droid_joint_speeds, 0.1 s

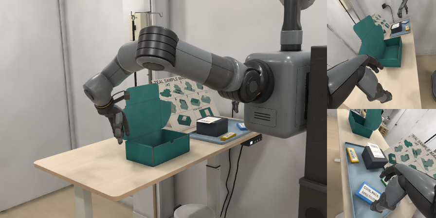R joints 41 85 -45 83 121 -59 -54, 577 -447 987, 0 0 -100, 63 78 0, 74, tips 17 1 123, 28 92 125, 6 92 125, -17 92 121. L joints 4 114 -15 112 142 -46 -41, 466 373 1038, -12 -13 -98, -73 68 1, 70, tips 17 -3 124, 28 -90 125, 6 -90 125, -16 -90 121. Torso joints 701. Base. Camera -587 1022 1392, 76 -61 -21, -63 -78 -3

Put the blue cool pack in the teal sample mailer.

[-0.12, -0.18, -0.05, -0.04, -0.11, 0.18, -0.05, 0.23, 0.000, 0.000, 0.000, 0.000, 0.000, 0.000, 0.000, 0.000, 0.000, 0.000, 0.000, 0.000, 0.00, -0.02, 0.01, 0.00, -0.02, -0.01, 0.02, 0.26, 0.000, 0.000, 0.000, 0.000, 0.000, 0.000, 0.000, 0.000, 0.000, 0.000, 0.000, 0.000, -0.001, 0.000, 0.000, 0.00]
